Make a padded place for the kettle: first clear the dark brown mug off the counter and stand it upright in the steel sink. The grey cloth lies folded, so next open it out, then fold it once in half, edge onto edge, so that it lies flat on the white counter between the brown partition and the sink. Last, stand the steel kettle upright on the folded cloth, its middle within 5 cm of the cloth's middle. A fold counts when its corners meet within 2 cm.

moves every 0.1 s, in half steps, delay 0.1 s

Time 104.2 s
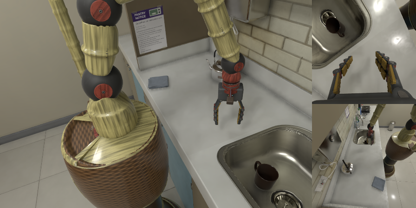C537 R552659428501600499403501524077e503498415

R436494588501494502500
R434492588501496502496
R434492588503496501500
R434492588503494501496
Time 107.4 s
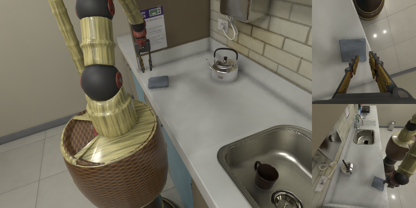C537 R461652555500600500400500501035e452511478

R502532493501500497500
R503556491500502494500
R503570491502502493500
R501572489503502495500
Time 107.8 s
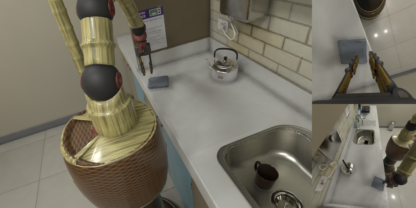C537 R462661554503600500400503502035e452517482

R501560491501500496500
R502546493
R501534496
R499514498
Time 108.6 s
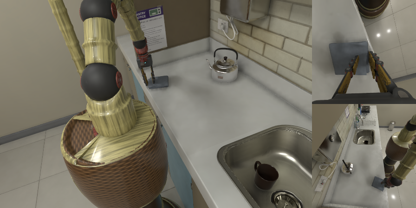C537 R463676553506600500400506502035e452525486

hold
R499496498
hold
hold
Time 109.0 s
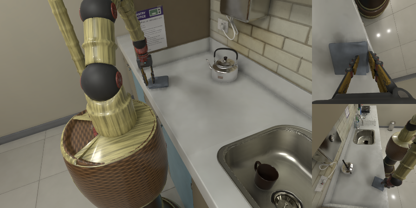C537 R462676553505600500400505502034e452525486

hold
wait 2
R498496494
hold
hold
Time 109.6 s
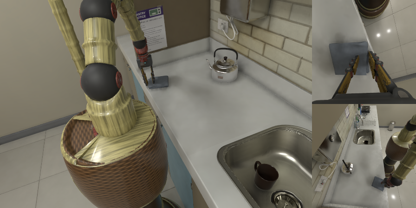C537 R462676552505600500400505502034e452525486

hold
R499498498
R499502498
R499506496
R499506496
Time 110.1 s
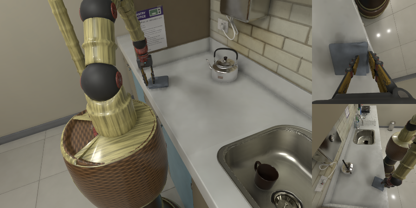C537 R462676553505600500400505502034e452525486

R499506496
R499496496
hold
hold
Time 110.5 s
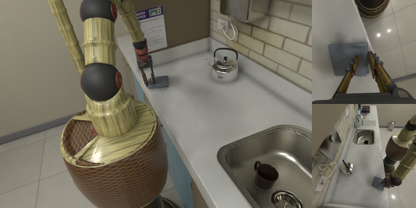C537 R462677552506600500400506502034e452526486

hold
hold
hold
R499492496
R499488496500500500466
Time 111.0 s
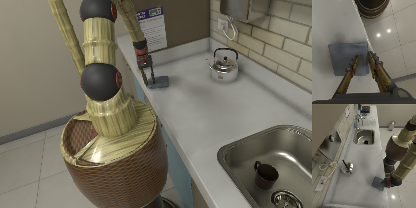C537 R462677552506600500400506502034e452525486

R499488498
hold
hold
hold
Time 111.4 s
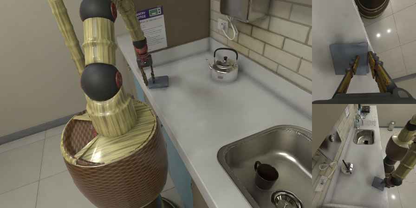C537 R463675552506600500400506502034e452525486

hold
hold
R499496496
hold
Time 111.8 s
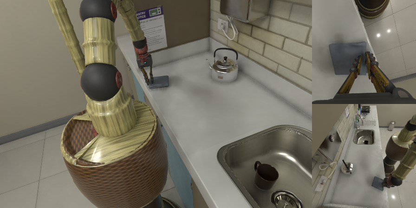C537 R463675552506600500400506502007e452525486

hold
hold
hold
hold
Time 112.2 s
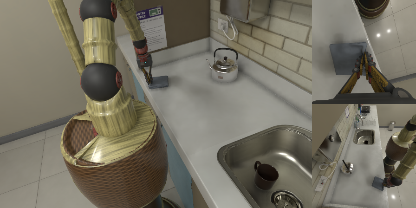C537 R463675552505600500400505502004e452525486

hold
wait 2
R503494497502500514500
R510492497502500527500
R514490498502500533500
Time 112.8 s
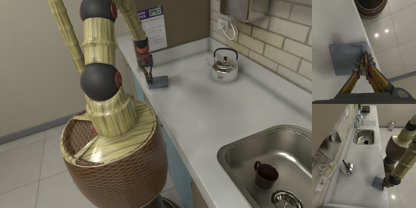C537 R463675552499600501400499502004e453525486

R514492498500500534500
R511490496502502533500
R511490496501502531500
R518486496501500531500
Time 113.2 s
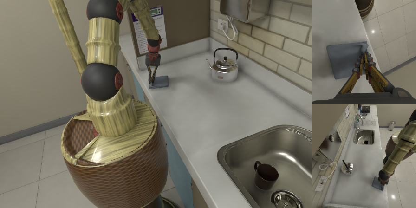C537 R466674552476597501403476503004e464526485

R524486497502500533500
R528486497502500533500
R528486495502500533500
R526486496503500530500
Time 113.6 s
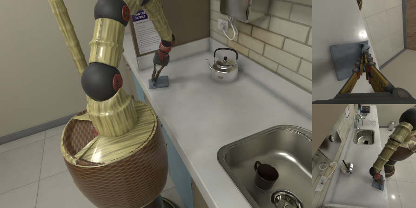C537 R473672552452588502412452502004e479533484

R522486497502500527500
R511490496501500516500
hold
R497498497
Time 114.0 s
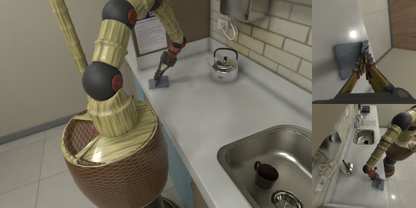C537 R476670552441581503419441501004e485538484

hold
hold
hold
hold
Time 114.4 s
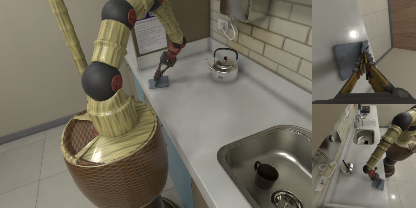C537 R476670552441581503419441501004e485538484

hold
R499496496
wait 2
R516496497501500502500
R535496497
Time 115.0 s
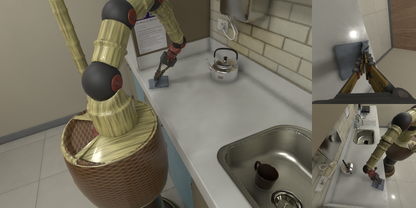C537 R477670552441581503419441501004e486538484

R551494496500500506500
R559494494500500506500
R561494493500500506500
R559494494500500506500
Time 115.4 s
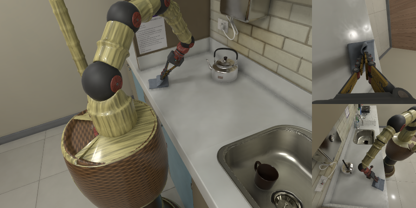C537 R488670551438578503422438501004e491542483

R560492496
R561494495501500502500
R561494495
R561496493
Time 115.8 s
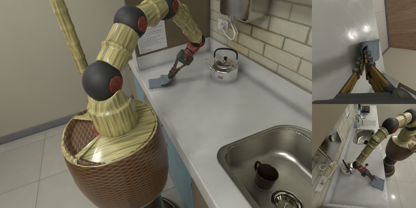C537 R503669551436577502423436501004e501549481

R560500491500502494500
R560504489500500487500
R557508488500500481500
R553510487498500475500
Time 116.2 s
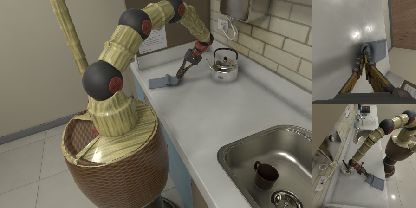C537 R516671549442581503419442502004e505551479

R547514489499500469500
R543516490497500465500
R539512492499500463500
R536508493499500463500
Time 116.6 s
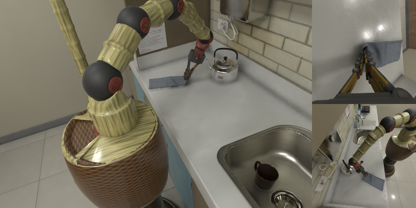C537 R526675548462592501408462503004e503546478

R532502496500500466500
R527502493499500471500
R515500495498500482500
hold
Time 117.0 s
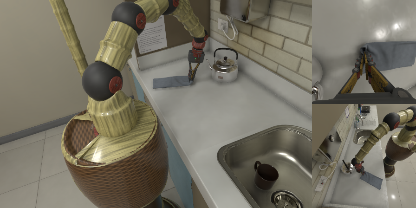C537 R532676547481598501402481503004e499541478

hold
hold
hold
hold
R497494497
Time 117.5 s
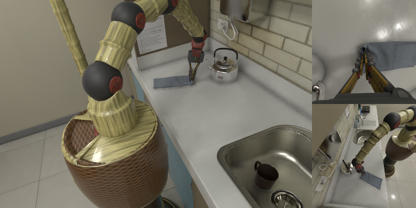C537 R532676547481598501402481503004e499541479

R497494497
R497494497
hold
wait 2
R515496493501500496500
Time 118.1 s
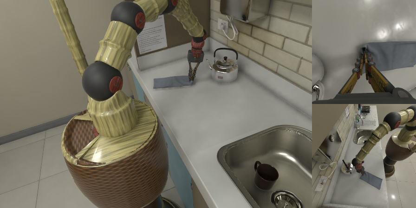C537 R532676547481598501402481503004e499541479

R530496490501502489500
R543496489500502485500
R545496490500502485500
R541496491500502485500
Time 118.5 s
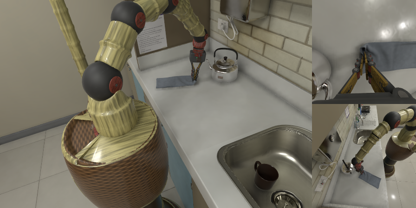C537 R538676546487599501401487504004e500541478

R531496492498502488500
R515496495499502492500
R503496497
hold
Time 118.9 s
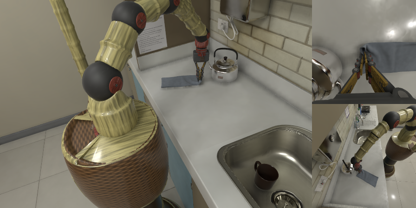C537 R545676545495600500400495505004e500541477

hold
R499496496500500500524
hold
hold
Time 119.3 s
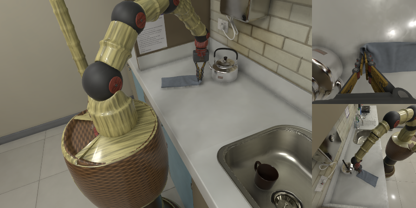C537 R545676545495600500400495505004e501541477

hold
hold
hold
hold
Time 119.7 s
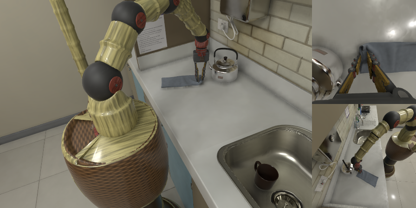C537 R545676545495600500400495505028e500541477

hold
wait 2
R497478497
R494456500500502500500
R480436504499518498500
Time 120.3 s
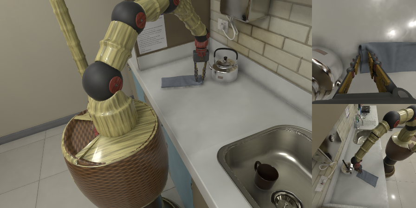C537 R545674545495600501400495506028e500538476

R463428508498536494500
R446432515498548492500
R439444519498556492500
R445458520497562497500
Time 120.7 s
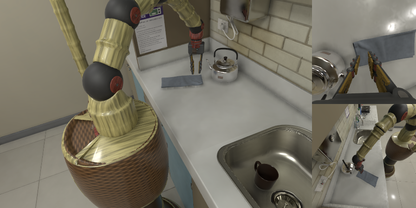C537 R538661547498600501404498528028e493528475

R458466520497566499500
R465472522500570500500
R463474522500572500500
R459474523500572500500
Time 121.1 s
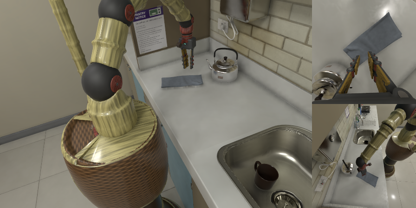C537 R528654552501600500428500570028e486524476

R458474526500572500500
R462474527500572500500
R464474524500570500500
R469478520500560500500
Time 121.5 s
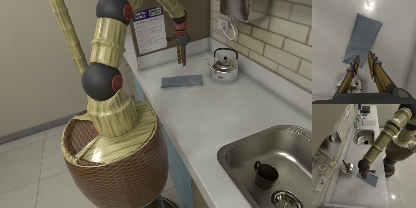C537 R519650558500600500474500596028e481522478

R474482517500548500500
R483488507500528500500
hold
hold
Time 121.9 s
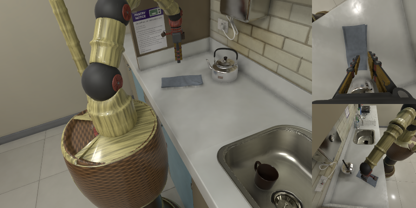C537 R514647562500600499509501600028e478521480

hold
hold
R499510498
R499528498
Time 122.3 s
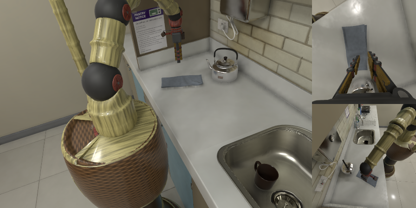C537 R514647562500600499509501600028e478521480

R499550496502498499500
R499562498
R499570498502496499500
R500572500
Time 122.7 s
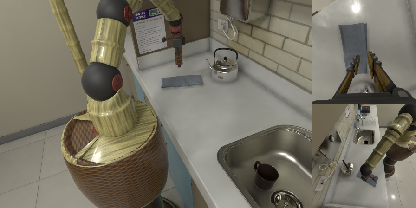C537 R514657562500600500508500600028e480527482

R499566498
R499554496
R498538494
R499524496
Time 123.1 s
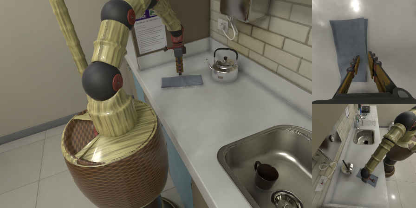C537 R515673563500600500507500600028e482538487

R497510499
hold
R499496496
hold
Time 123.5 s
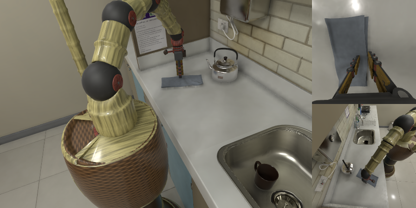C537 R515676563500600500507500600028e482539487

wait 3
R499496498
hold
R499496498
hold
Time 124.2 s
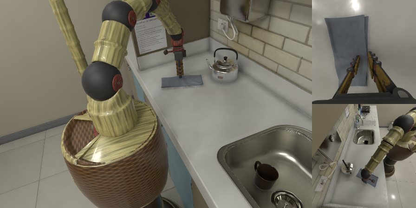C537 R515676563500600500507500600028e482540487

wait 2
R497502497
R497504497
R499506496
R499504498
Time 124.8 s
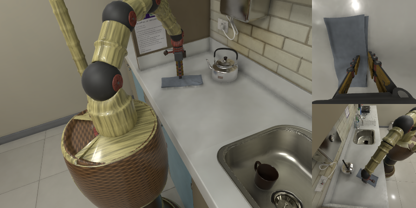C537 R515677563500600500507500600028e482541487

R499506496
R499494496
R499494496
hold
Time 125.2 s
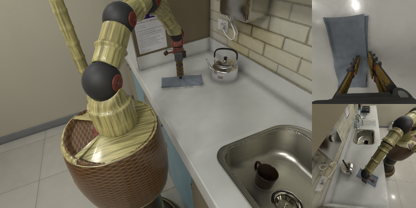C537 R515677563500600500507500600028e482541488

hold
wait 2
R499496496500500500490
R499496496501498502490
R499496498501498502490
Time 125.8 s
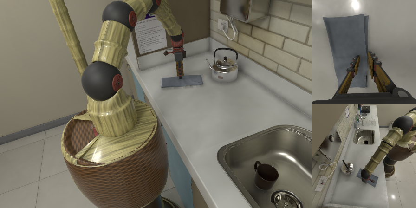C537 R515677563500600500506500600028e482541487

R499496498500500500500
R499496496501500497490
R497496497502500499491
R497494497500500500493
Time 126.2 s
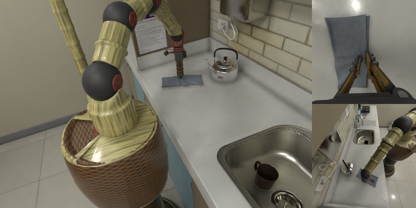C537 R515677563500600501506499600012e482540487

hold
R499496498500500500495
hold
hold
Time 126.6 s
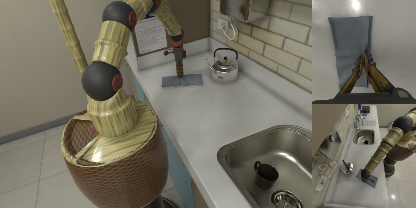C537 R515677563500600500506500600004e482541487

hold
hold
hold
hold
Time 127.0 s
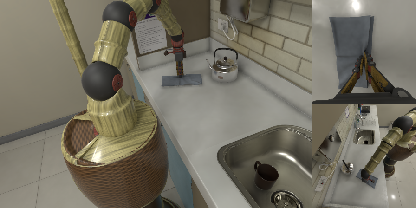C537 R515677563500600500506500600004e482541487

hold
R498490492515500500500
R497484484528500497500
R497480478535500497500
R495480478535500497500
